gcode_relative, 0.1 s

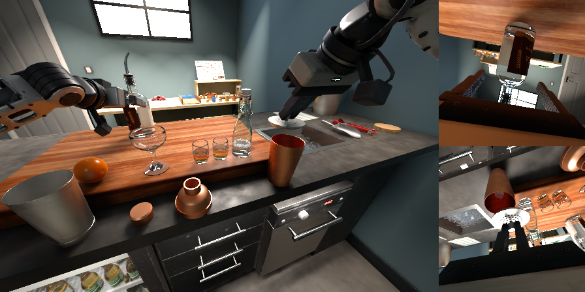R 416 -235 204, 56 7 -83, -11 99 1, 14. L 664 190 187, 92 -13 -37, 14 99 0, 110. Head -11 29. Camera 129 -18 295, 86 -17 -48, -20 -98 0

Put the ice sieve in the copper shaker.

T1 G91 G1 X0.9 Y-5.5 Z-9.7 A-0.1 B0.1 C-0.2 S8.0
